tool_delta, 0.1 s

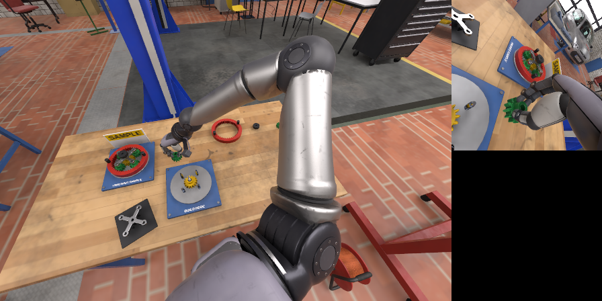R -194 479 328, 1 100 0, -99 1 14, 11, tips 13 26 104, 20 48 105, 5 51 105, -8 36 47. Base. Head -35 54. Camera 592, 0 81 59, 100 0 0

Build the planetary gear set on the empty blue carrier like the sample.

R549440502499500449489t501513496i499496499m500492497r500500500 B500500500
